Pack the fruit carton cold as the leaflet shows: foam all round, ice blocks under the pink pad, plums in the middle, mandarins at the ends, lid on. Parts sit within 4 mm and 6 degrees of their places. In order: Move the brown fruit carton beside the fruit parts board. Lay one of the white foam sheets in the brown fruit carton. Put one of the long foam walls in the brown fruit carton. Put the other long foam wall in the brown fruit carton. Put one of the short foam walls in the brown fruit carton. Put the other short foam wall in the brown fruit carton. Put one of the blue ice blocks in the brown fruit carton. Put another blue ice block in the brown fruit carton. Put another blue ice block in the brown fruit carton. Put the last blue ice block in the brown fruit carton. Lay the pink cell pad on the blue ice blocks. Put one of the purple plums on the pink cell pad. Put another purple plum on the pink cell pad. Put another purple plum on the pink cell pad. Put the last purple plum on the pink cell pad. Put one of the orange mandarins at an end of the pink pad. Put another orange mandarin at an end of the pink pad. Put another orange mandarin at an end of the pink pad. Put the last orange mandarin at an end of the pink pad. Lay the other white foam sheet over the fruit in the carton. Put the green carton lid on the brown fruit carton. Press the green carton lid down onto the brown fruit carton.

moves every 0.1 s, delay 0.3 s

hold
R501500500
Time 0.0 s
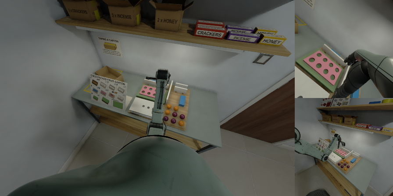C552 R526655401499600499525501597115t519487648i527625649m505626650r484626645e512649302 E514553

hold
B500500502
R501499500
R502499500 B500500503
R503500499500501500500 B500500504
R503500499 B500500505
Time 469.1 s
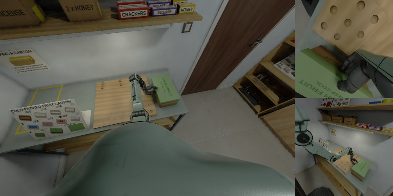C557 R517693398593530523471596495040t519525649i531584650m508584650r487552568e487646305 E488557

Rm500501500r500500504
Rt500501500
hold
hold
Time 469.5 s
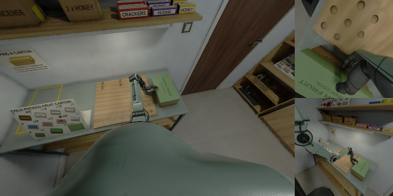C557 R517693398593530523471595495055t520518649i531593650m508592650r487548577e487646305 E488557

R495499498
R490496497
R485492496
R484487497500500501500
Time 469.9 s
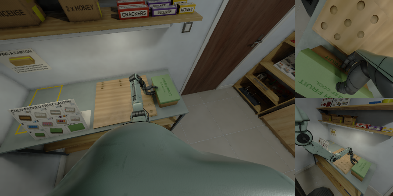C557 R517693398593530523471595495054t520519649i531593650m508593650r487548579e487646305 E488557

R490476498499500503500
R498465499499501505500
R502459500499502506500
R504459501499503508500
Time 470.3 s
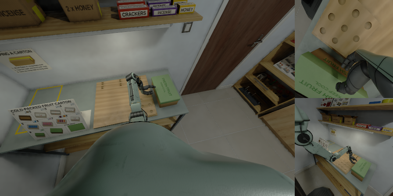C557 R511688396592531524469595495054t520519649i531593650m508593650r487548579e485646304 E488557

R508472503502506510500
R513488504504509511500
R516498505505511511500
R516502505506512512500
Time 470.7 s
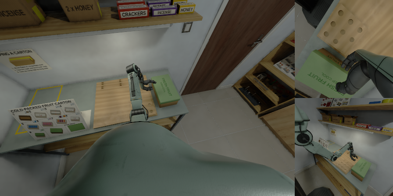C557 R511672396589541521459591495054t520519649i531593650m508593650r487548579e486644308 E488557

R515503504506512512500
R514502503506511512500
R513502503506511512500
R514503503506512512500
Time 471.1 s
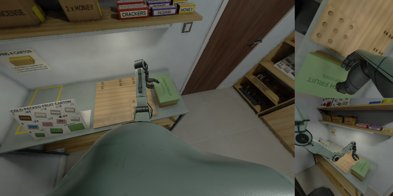C557 R518672398583555510444582511054t520519649i531593650m508593650r487548579e492642311 E488557

R514502503506512512500
R513501503506511512500
R511500503505511512500
R511500503505512512500
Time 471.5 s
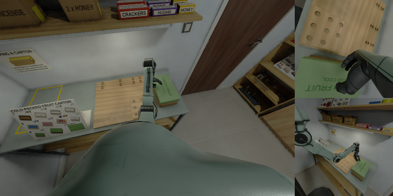C557 R523673399572569502433569529054t520519649i531593650m508593650r487548579e499641312 E488557

R512501504505512511500
R512501503505511511500
R512499503505511512500
R512499503505512512500
